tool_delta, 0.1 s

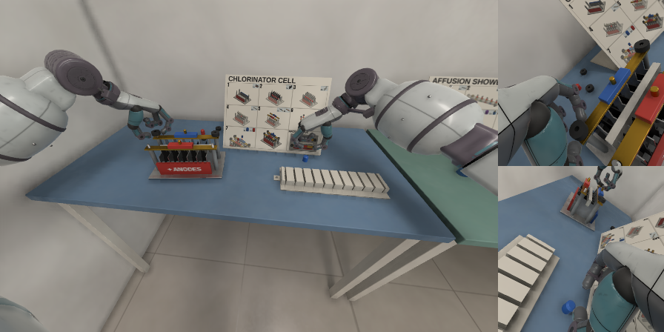R 228 367 532, 1 100 0, -99 0 17, 19, tips 25 31 133, 25 86 135, 9 54 93. L -339 310 533, 0 100 0, -45 0 -89, 12, tips 12 -36 133, 38 -80 135, 9 -56 86. Camera 423, 0 65 76, 100 0 0

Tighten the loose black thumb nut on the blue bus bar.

R500500500t500500500i500500500m500500500 L500500500500500500505t513503500i488497500m500500500
